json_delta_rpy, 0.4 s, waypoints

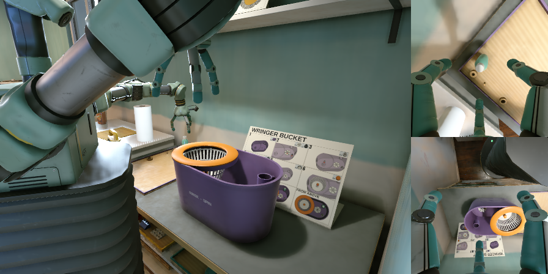R 361 -127 1280, 0 0 -100, 0 100 0, 142, tips 0 -82 147, 71 41 147, -71 41 147. L 474 718 975, 12 12 -99, 29 -95 -8, 112, tips 0 64 146, 56 -32 147, -55 -32 146. Base. Camera 269 -629 1332, 23 93 -29, 97 -25 -1

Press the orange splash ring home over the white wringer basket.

{"right": {"position": {"x": -0.5, "y": -0.3, "z": 0.2}, "rotation": {"roll": 0.1, "pitch": 0.1, "yaw": 0.0}}, "left": {"position": {"x": 0.7, "y": 7.4, "z": -14.9}, "rotation": {"roll": 0.7, "pitch": -0.4, "yaw": 0.0}, "thumb": {"thumb_x": 0.0, "thumb_y": -0.4, "thumb_z": 0.4}, "index": {"index_x": -0.4, "index_y": 0.2, "index_z": -0.3}, "middle": {"middle_x": -0.1, "middle_y": 0.5, "middle_z": -0.2}}, "base": {"forward": 0.2, "left": -0.1, "turn_left": 0.0}}
